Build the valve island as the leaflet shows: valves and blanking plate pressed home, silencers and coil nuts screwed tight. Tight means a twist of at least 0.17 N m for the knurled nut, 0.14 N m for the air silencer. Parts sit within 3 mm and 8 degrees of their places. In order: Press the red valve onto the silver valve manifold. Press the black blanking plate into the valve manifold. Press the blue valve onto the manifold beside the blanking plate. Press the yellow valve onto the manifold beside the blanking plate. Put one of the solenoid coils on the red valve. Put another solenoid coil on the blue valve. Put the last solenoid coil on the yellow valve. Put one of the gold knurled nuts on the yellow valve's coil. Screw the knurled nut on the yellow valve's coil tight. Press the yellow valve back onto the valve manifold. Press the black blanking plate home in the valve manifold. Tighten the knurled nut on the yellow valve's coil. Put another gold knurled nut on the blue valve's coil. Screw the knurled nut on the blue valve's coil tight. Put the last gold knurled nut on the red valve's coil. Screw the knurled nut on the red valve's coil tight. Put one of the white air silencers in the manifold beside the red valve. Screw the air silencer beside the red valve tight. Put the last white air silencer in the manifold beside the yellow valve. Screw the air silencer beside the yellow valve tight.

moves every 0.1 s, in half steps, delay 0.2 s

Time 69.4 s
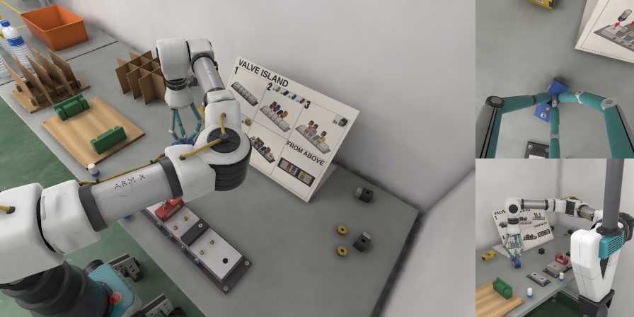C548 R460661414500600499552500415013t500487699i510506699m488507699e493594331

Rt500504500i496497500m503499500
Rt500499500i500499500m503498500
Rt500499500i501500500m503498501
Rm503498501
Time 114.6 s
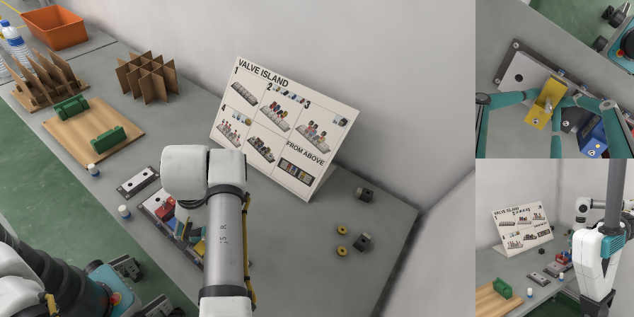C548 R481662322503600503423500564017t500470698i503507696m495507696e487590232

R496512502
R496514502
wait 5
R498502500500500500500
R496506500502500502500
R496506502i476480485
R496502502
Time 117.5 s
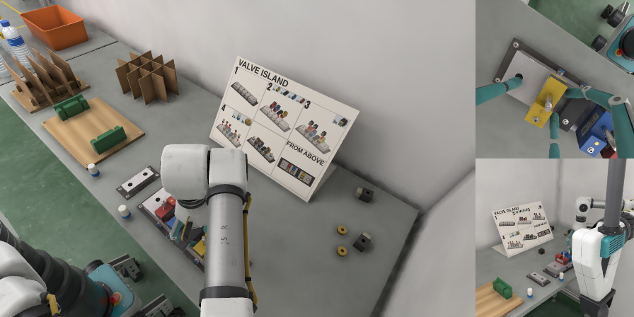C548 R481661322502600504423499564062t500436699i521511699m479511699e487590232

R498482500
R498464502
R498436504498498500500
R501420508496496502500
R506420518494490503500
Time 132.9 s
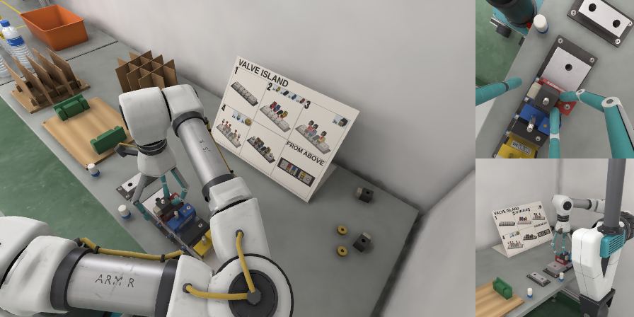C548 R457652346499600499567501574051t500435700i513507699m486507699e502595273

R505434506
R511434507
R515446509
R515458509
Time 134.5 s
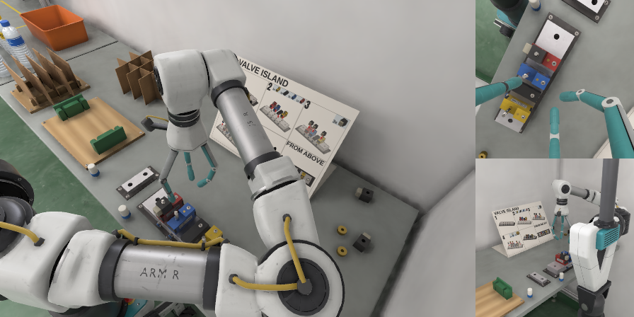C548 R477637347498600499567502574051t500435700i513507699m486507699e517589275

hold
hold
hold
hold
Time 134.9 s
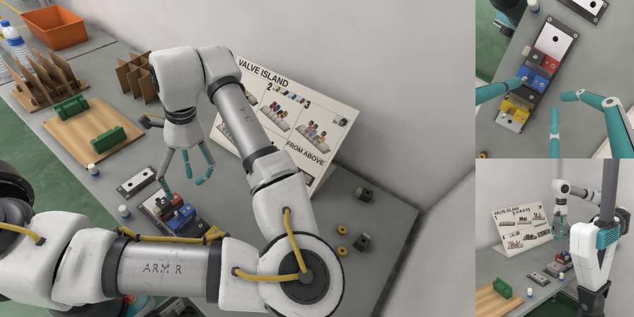C548 R473636350499600499567501575051t500435700i513507699m486507699e517589278

R513500493500512500500 B500500500
R525500492500528500500
R545498488500548498500
R559498485500562498500
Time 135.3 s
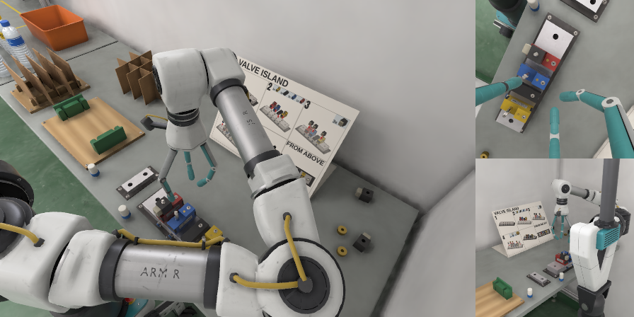C548 R476636348499600499572502570051t500435700i513507699m486507699e516589275

R570498478500570498500
R574500475500574498500
R576502475500574498500
R576502477502574498500
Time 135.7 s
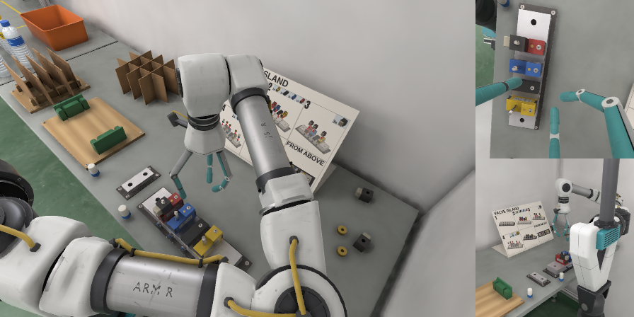C548 R488636345499600499593501536051t500435700i513507699m486507699e515589265

R576502477502574498500
R574502477500574498500
R576502477500574498500
R578502479500574496500
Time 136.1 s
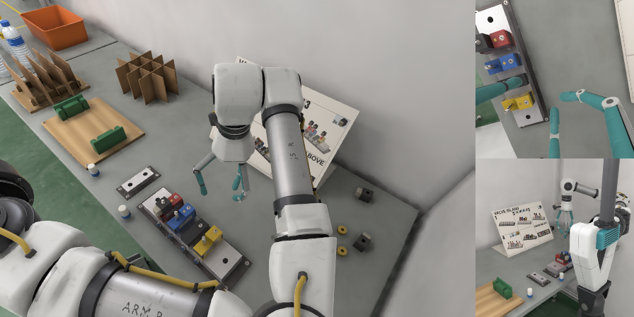C548 R502637341499600500600501491051t500435700i513507699m486507699e512590256

R578502477499574494500e487494467
R576504475499574494500
R574504475499574492500
R574506473499574492500
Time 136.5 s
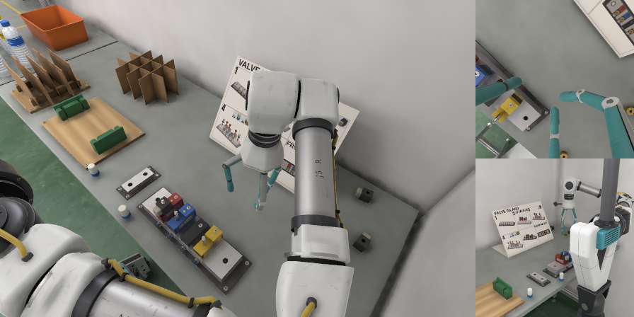C548 R517638337501600500585499447051t500435700i513507699m486507699e510589251

R576504475499572490500
R574502477499572490500
R576502479499572490500
R580502479499574492500
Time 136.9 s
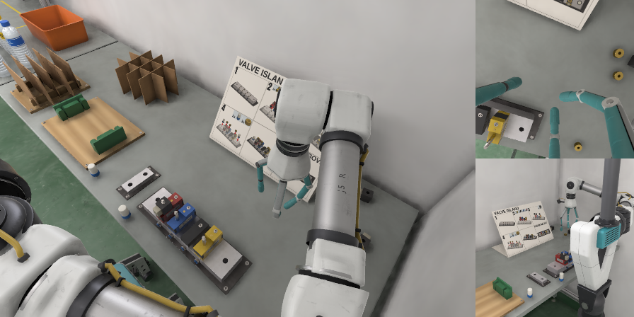C548 R531639332505600498553495415051t500435700i513507699m486507699e509589249

R584504478499574492500
R584504478499574490500
R585506482499574490500
R585508486499572490500
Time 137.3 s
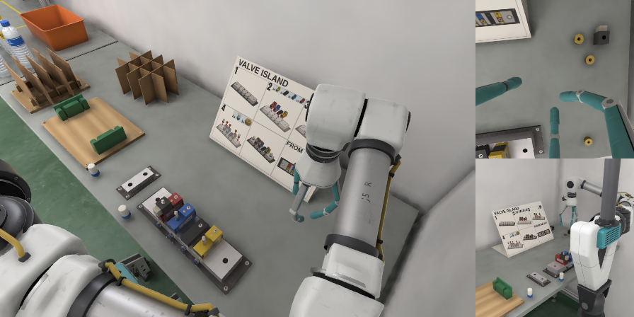C548 R547640327507600494509493401051t500435700i513507699m486507699e510589251

R589514488501572490500e510498527
R593522488501572488500
R595530487503574486500
R591538490503570486500
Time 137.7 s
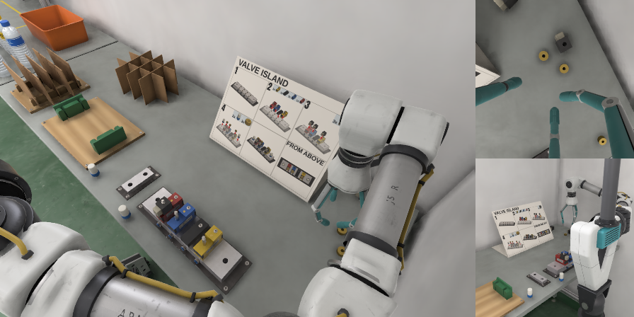C548 R563643324509599490464494407051t500435700i513507699m486507699e512589256

R581554491501558488500
R565566490501542490500
R543568492499524494500
R526556494
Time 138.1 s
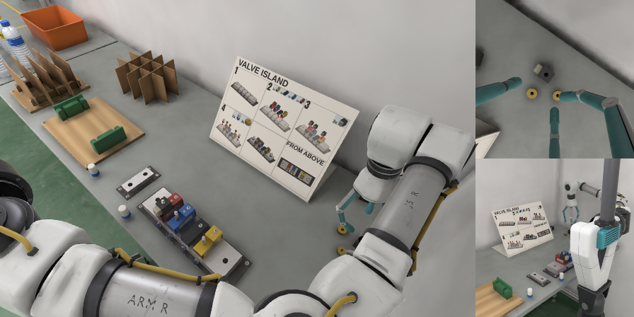C548 R579653322510599487432498427051t500435700i513507699m486507699e514591263

R510534497
R502514500
hold
hold
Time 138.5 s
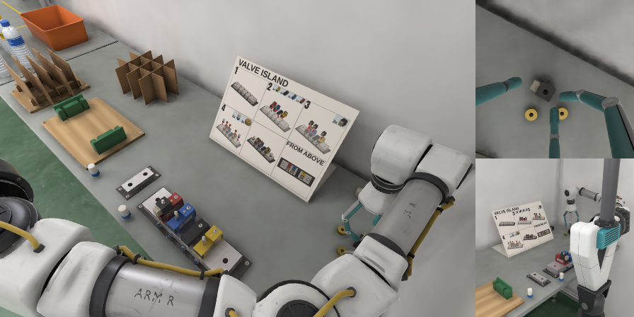C548 R583661321511598487429498430051t500435700i513507699m486507699e514594264

hold
hold
hold
R496496502
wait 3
R496500498
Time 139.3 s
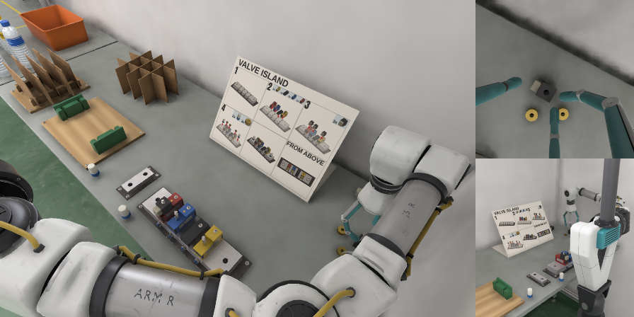C548 R583661322511598487429499430051t500435700i513507699m486507699e514594264

R498506498
R498512498
R498516500
R498518500502502500500
R498520498
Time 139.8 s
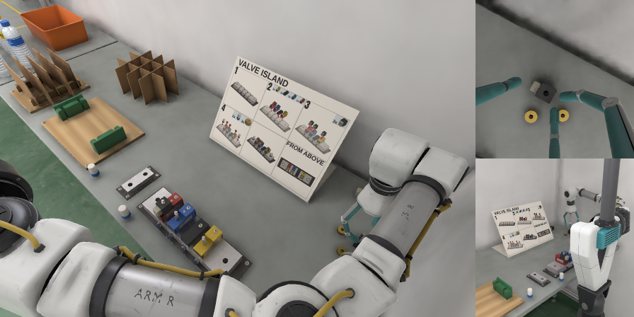C548 R583663322511598487429499430051t500435700i513507699m486507699e514595264

R498520496
R498520496
R498516498
R498512498500502498500
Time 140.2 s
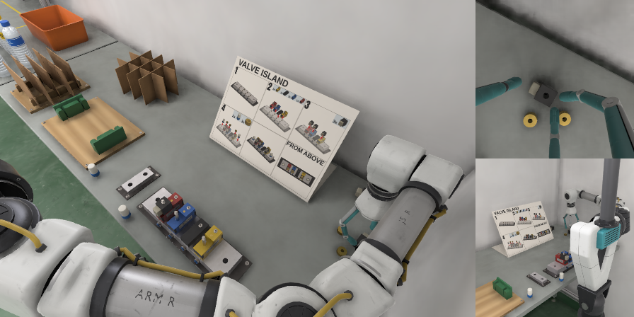C548 R583667321511599488428499430051t500435700i513507699m486507699e514596264

hold
hold
R498496500500500500500
hold
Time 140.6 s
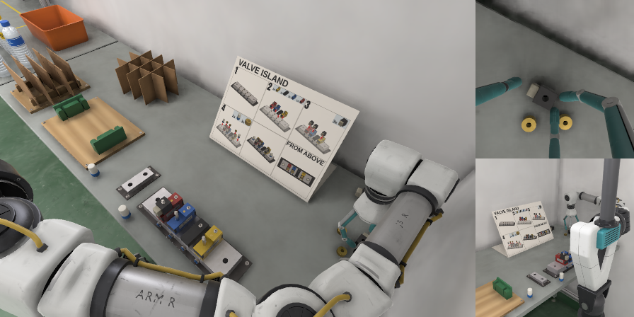C548 R583669321512598487428500431051t500435700i513507699m486507699e514596263

hold
Rt500512501i495498501m505498501
hold
Rt500512500i494497500m505497500
Rt500512499i496497499m505497499
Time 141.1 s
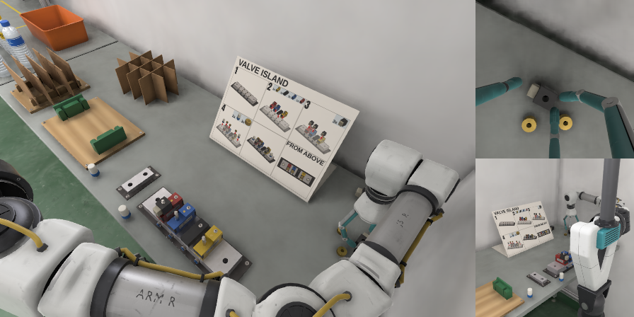C548 R583669321512599487428499431043t500442700i511506700m489507700e514596264

Rt500512499
Rt500512499i497498499m503498499
Rt500512499i496495499m504495499
Ri495492498m506492498
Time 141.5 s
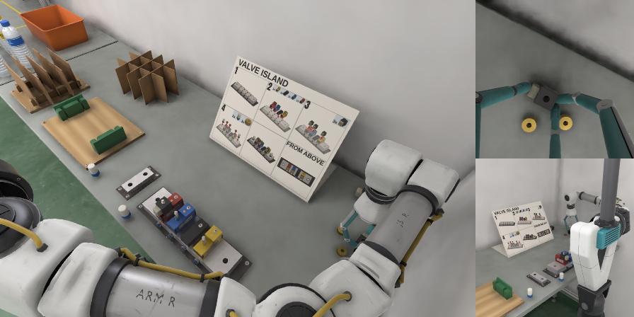C548 R583669321512599487428499431031t500453700i507506700m493506700e514596264

Ri494489496m505490497
R496498500i494488496m505488496
Rt500511499i495488496m505488496
hold
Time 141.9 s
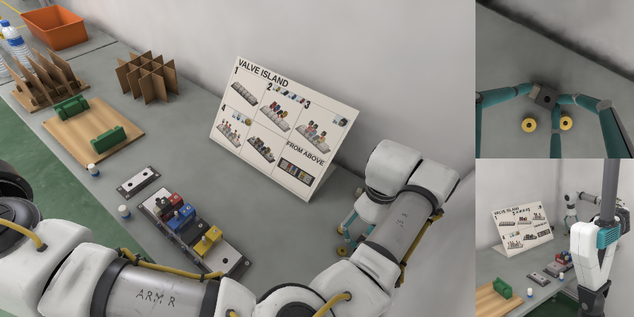C548 R583669321512599487428499431029t500452700i507504700m494505700e514596264

hold
R496478500
R492458503500496500500
R476434506500482500500
R457424510500464500500
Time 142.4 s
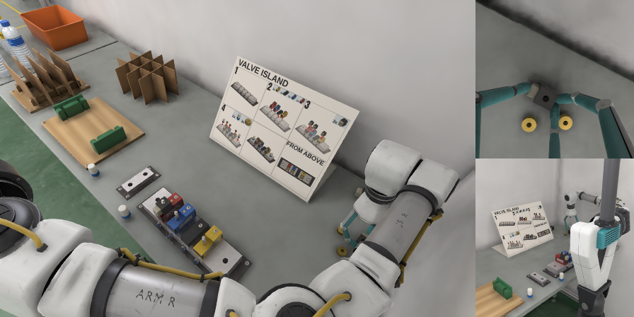C548 R583668321512599487428500431029t500451700i507503700m494503700e514596264

R435426510500452500500
R419438509500448500500
R405450511500446500500
R401458513500444500500
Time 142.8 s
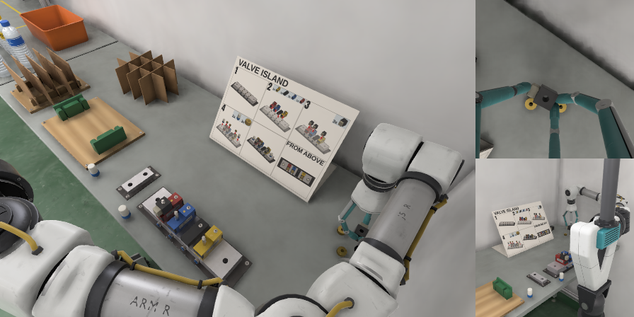C548 R576656323514598490445500417029t500451700i507503700m494503700e512592257

R401462515500440502500
R403464517500434502500
R407466518498432502500
R407468520498430502500
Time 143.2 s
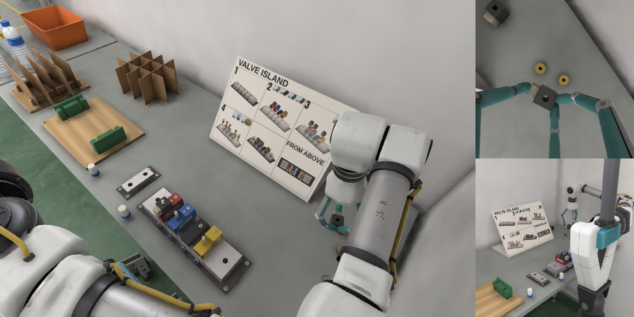C548 R559648326518598496477500403029t500451700i507503700m494503700e509591248

R408470522500430502500
R407474520500430502500
R407476520500430502500
R407480520500430502500
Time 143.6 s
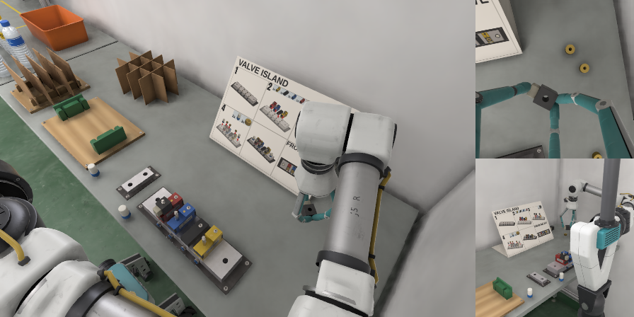C548 R543643331518598503520499402029t500451700i507503700m494503700e507590244

R411480520500428502500
R413484518500428502500
R415486518500430500500
R413490516500430500500
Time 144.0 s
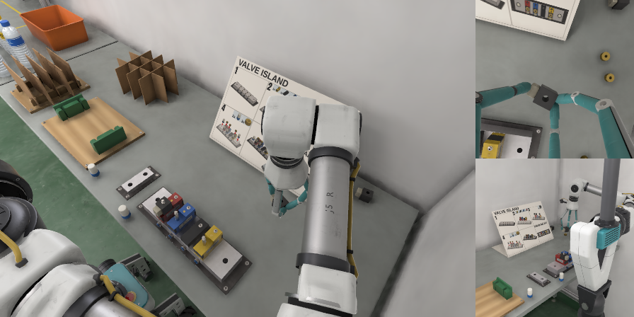C548 R527640335515598510560499420029t500451700i507503700m494503700e506589241

R413492514500430502500
R413492512500430502500
R415494512500430502500e498494496
R413494514500428502500
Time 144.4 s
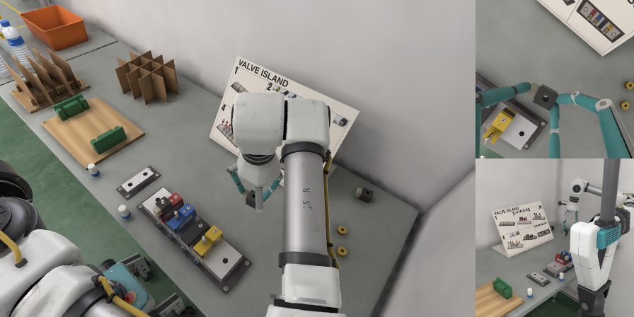C548 R512639338509598515588499453029t500451700i506503700m494503700e505589241

R415494514500428502500
R417496514500430502500
R419496511500430500500
R418496507500430500500
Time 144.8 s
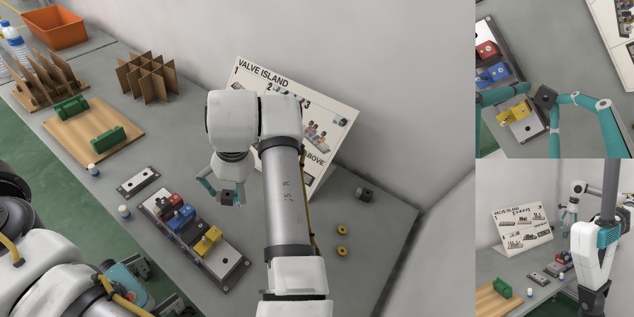C548 R496638341501598517600499496029t500451700i506503700m494503700e507589244

R418496503500430500500e507498515
R419496497500430502500
R421498491500430502500
R422500485500432502500
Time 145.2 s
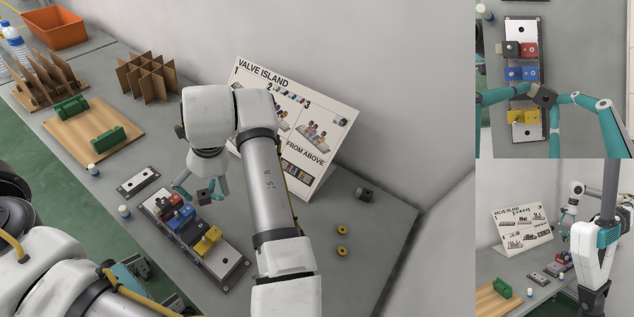C548 R482638342494598516592499538029t500451700i506503700m494503700e509589248

R436508482500448500500
R452512482498466500500
R473512488
hold
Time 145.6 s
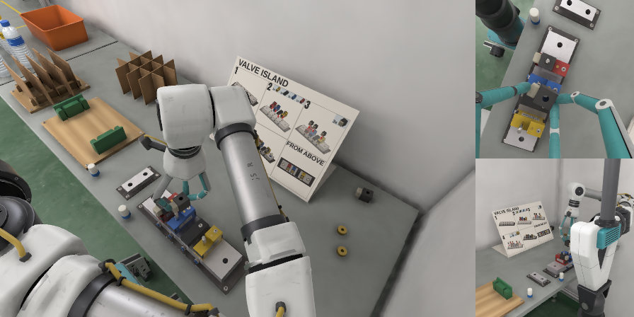C548 R469639339489598513572499570029t500451700i506503700m494503700e510590251

hold
R498498500500500502500
hold
hold
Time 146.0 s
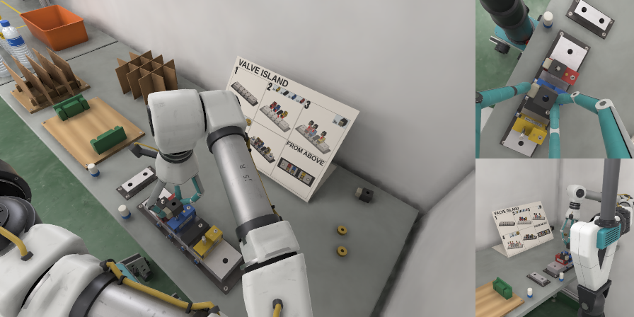C548 R467640338488599512569500573029t500451700i506503700m494503700e510590251

hold
R496500500
R494502501500498498500
R494502501
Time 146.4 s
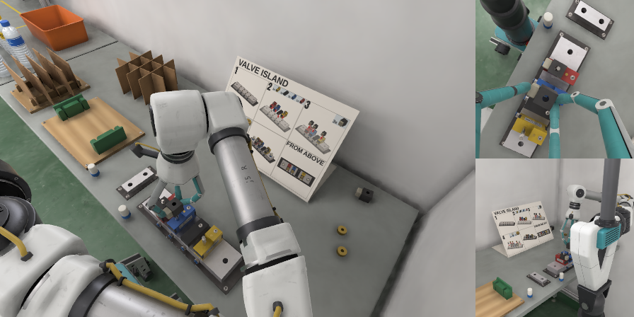C548 R467641338487598512569500573029t500451700i506503700m494503700e510590250

R494502501
R496502500
R496504500500498500500
R496504500
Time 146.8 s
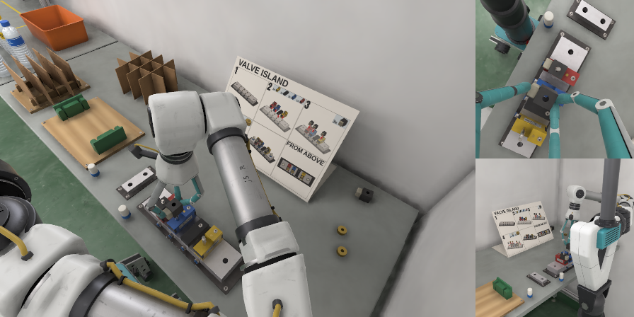C548 R467641338488599512568500573029t500451700i506503700m494503700e510591251

hold
R494502501
R496502500
R496504500
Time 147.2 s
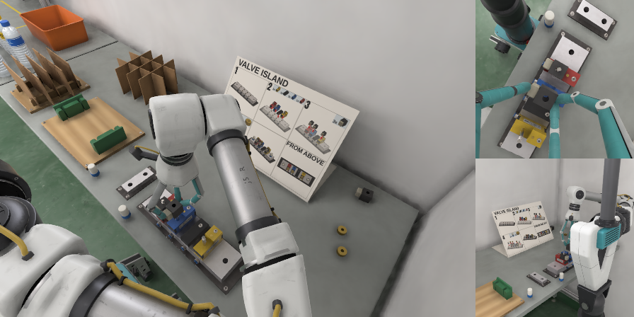C548 R466642338487598512567500574029t500451700i506503700m494503700e510591251

hold
R498502500
R498502500
R498504500
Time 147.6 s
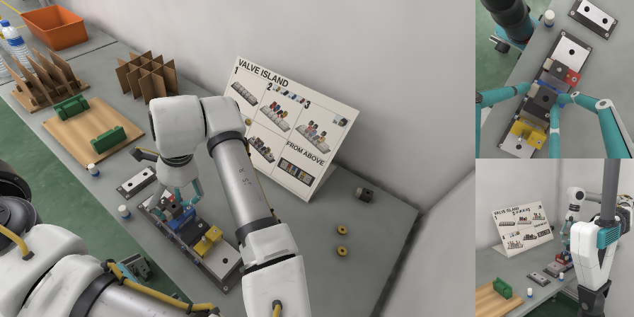C548 R466643338487598512567500574029t500451700i506503700m494503700e510591251

R496506500
R496508500
R496508500
R496508500
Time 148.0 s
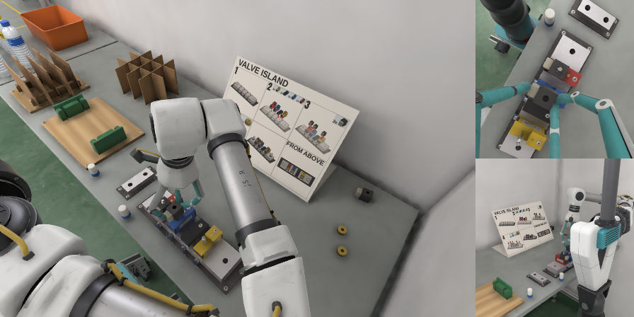C548 R466645338487599512567500574029t500451700i506503700m494503700e510592250

R494508501
R496508500
R496510500
R498510500
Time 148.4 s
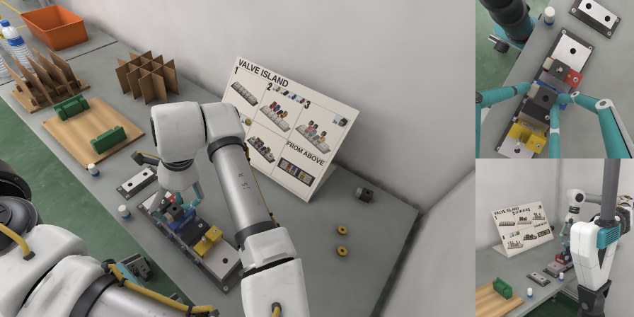C548 R466647338487598512567500574029t500451700i506503700m494503700e509592250

R498510500
R498508500
R496508500
R496508500
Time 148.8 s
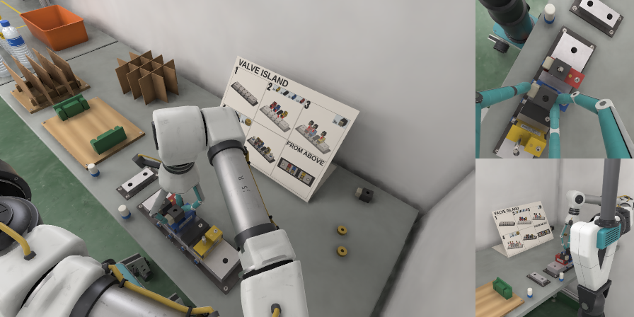C548 R467649338487599512567500574029t500451700i506503700m494503700e509593250

R496510500
R496510500
R496508500
R496508500
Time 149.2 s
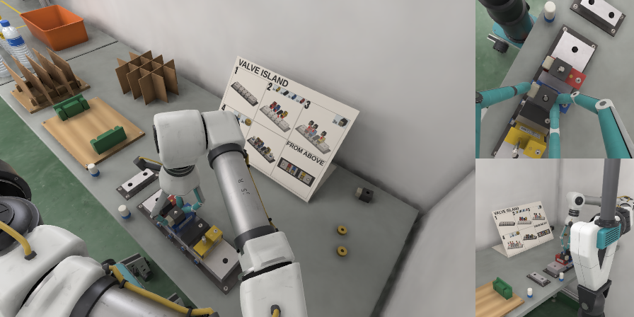C548 R466651338487598512567500574029t500451700i506503700m494503700e509593249

R498508500
hold
hold
R496498500
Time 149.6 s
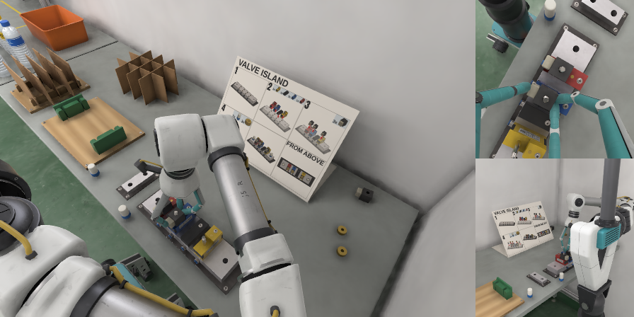C548 R466653338487598512567500574029t500451700i506503700m494503700e509594249

hold
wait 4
Rt500488500i505503499m495503499
Ri504502499m496502499
R496498500t500488500i504502499m496502499
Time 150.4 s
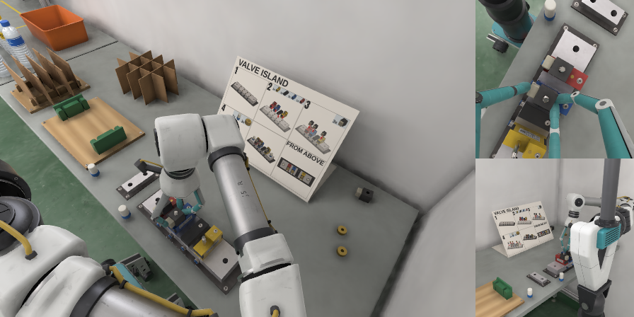C548 R466652338487598512567500574029t500451700i506503700m494503699e509594249

Rt500488499i505503501m495503501
Rt500492499i503502501m497502501
Rt500497500
Rt500502500
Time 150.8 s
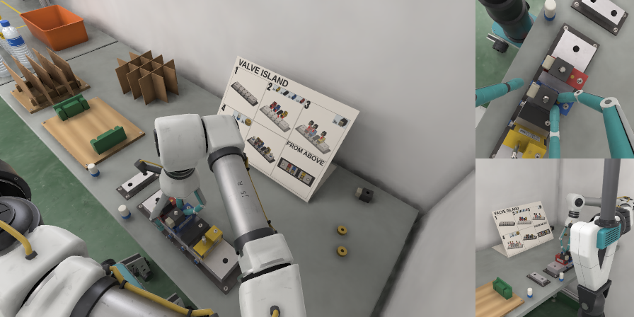C548 R466653338487598512567500574050t500434700i512506699m488506699e509594249

Rt500503500m499500500
Ri500501500
Rm499501500
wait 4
R498500500
hold
hold
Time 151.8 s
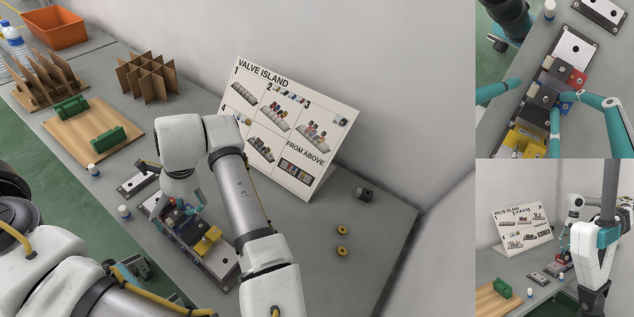C548 R466653338487598512567500574051t500435699i513508699m486508699e509594249

hold
R498478498e499504492
R502456500
R512430505
R527416512500502500500
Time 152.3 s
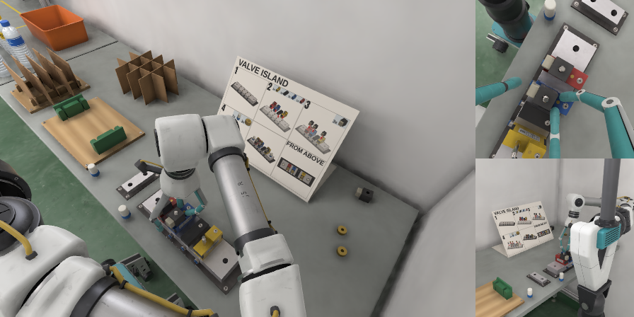C548 R466651338487598512567500574051t500435699i513508699m486508699e509594249

R550428516500508498500
R574452517500516496500
R593478512498526496500
R603492503497532494500
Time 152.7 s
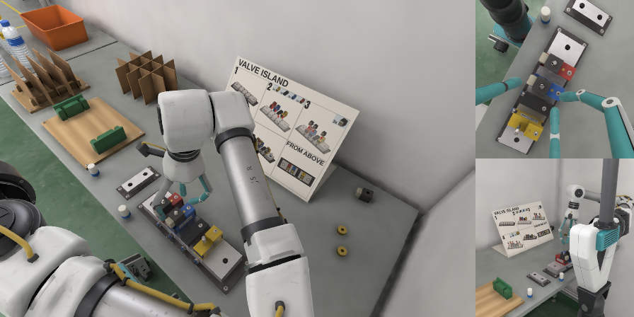C548 R473639340488599512569499572051t500435699i513508699m486508699e510592251

R606498492497534494500
R605500486497532492500
R605502484497530492500
R603502485499528492500
